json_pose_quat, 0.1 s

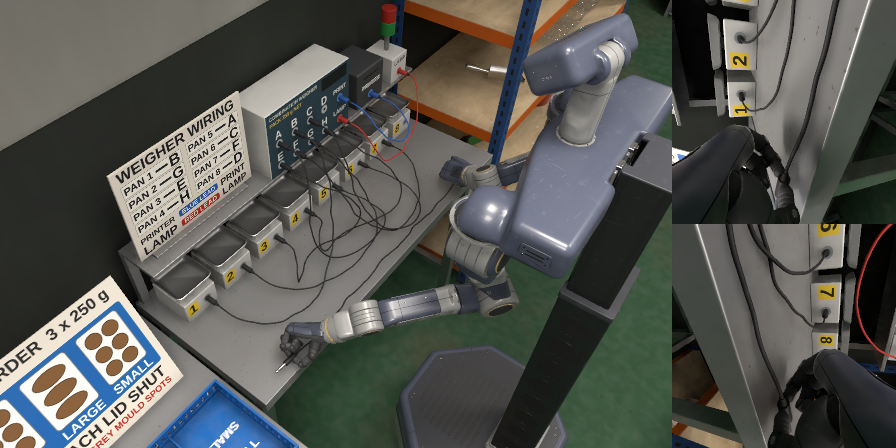R 379 -343 12, 10 -70 -71, 99 14 0, 3, tips 17 33 106, 18 58 107, 7 44 74, -10 40 65, -21 39 59. L 375 444 10, 9 70 -71, -99 13 0, 2, tips 18 -35 106, 18 -60 107, 7 -43 64, -10 -41 57, -21 -41 52. Base. Camera -145 917 1236, 42 -53 -74, -79 -62 -1
{"right": {"position": [0.379, -0.343, 0.012], "rotation": [0.290, 0.605, 0.698, -0.250], "gripper": 0.003, "thumb": [0.017, 0.033, 0.106], "index": [0.018, 0.058, 0.107], "middle": [0.007, 0.044, 0.074], "ring": [-0.010, 0.040, 0.065], "little": [-0.021, 0.039, 0.059]}, "left": {"position": [0.375, 0.444, 0.010], "rotation": [0.287, -0.611, 0.693, 0.253], "gripper": 0.002, "thumb": [0.018, -0.035, 0.106], "index": [0.018, -0.060, 0.107], "middle": [0.007, -0.043, 0.064], "ring": [-0.010, -0.041, 0.057], "little": [-0.021, -0.041, 0.052]}, "base": [0.000, 0.000, 0.000]}

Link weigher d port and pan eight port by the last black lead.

{"right": {"position": [0.376, -0.341, 0.026], "gripper": 0.000, "thumb": [0.018, 0.038, 0.103], "index": [0.019, 0.054, 0.105], "middle": [0.007, 0.044, 0.072], "ring": [-0.010, 0.040, 0.063], "little": [-0.020, 0.039, 0.057]}, "left": {"position": [0.371, 0.443, 0.026], "gripper": 0.000, "thumb": [0.018, -0.040, 0.103], "index": [0.019, -0.055, 0.105], "middle": [0.007, -0.044, 0.063], "ring": [-0.011, -0.042, 0.056], "little": [-0.021, -0.042, 0.051]}}
